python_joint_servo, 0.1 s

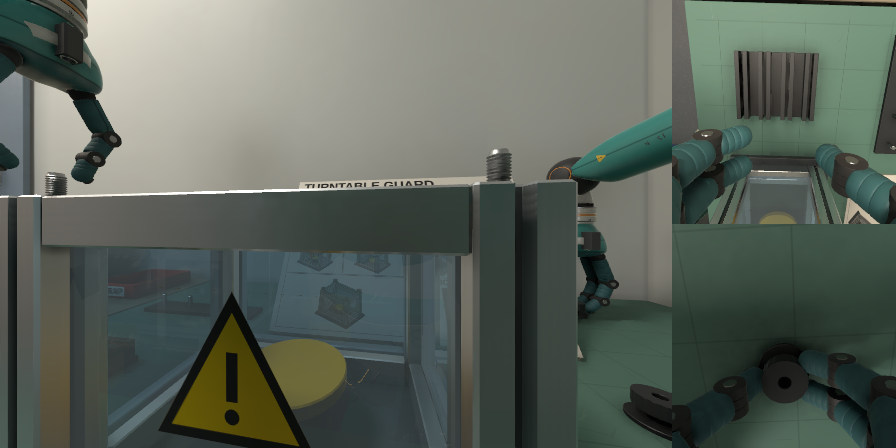R joints 103 101 -100 80 -71 72 -65, 458 -576 27, 0 0 -100, -46 -89 0, 22, tips 0 -21 145, 12 18 146, -12 18 146. L joints 131 69 -84 94 -65 98 26, 498 193 237, -1 0 -100, 88 -48 -1, 43, tips 0 31 145, 12 -30 146, -12 -30 146. Torso joints 418. Base. Head -17 0. Camera 187 -27 173, 96 -30 0, -30 -96 0
right.servo_j([1.801, 1.756, -1.751, 1.398, -1.236, 1.257, -1.142])
right.gripper.move(0.022)
right.move_thumb(0.000, -0.021, 0.145)
right.move_index(0.012, 0.018, 0.146)
right.move_middle(-0.012, 0.018, 0.146)
left.servo_j([2.291, 1.209, -1.466, 1.636, -1.134, 1.714, 0.446])
left.gripper.move(0.043)
left.move_thumb(0.000, 0.031, 0.145)
left.move_index(0.012, -0.030, 0.146)
left.move_middle(-0.012, -0.030, 0.146)
torso.move(0.418)
base.move(0.000, 0.000, 0.000)
head.move(-0.300, 0.000)

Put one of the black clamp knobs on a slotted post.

right.servo_j([1.821, 1.768, -1.733, 1.399, -1.243, 1.295, -1.139])
right.gripper.move(0.008)
right.move_thumb(0.000, -0.006, 0.139)
right.move_index(0.012, 0.006, 0.142)
right.move_middle(-0.012, 0.007, 0.142)
left.gripper.move(0.044)
left.move_index(0.012, -0.029, 0.146)
left.move_middle(-0.012, -0.029, 0.146)
head.move(-0.297, 0.000)
